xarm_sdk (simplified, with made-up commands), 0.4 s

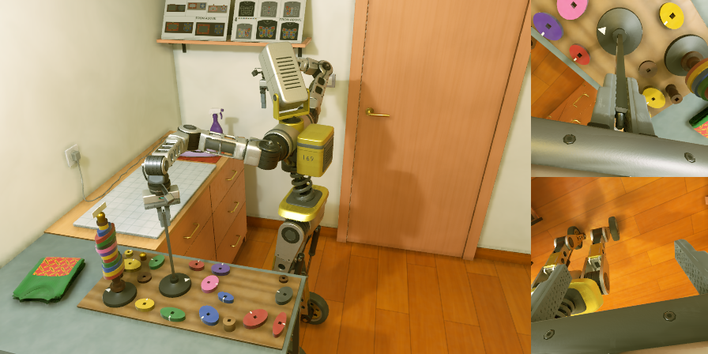R 272 -297 1256, 0 0 -100, 0 -100 0, 110. L 245 611 1125, 0 0 -100, 73 68 0, 9. Base. Camera -535 1504 1894, 37 -80 -47, -91 -41 -2
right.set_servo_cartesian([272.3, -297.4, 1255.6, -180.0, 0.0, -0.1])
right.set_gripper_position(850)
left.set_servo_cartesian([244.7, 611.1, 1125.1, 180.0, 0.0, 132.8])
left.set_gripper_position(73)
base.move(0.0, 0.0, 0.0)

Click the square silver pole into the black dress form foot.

right.set_servo_cartesian([272.6, -297.4, 1255.8, -180.0, 0.0, -0.1])
left.set_servo_cartesian([244.7, 611.2, 1124.1, 180.0, -0.1, 132.8])
left.set_gripper_position(313)
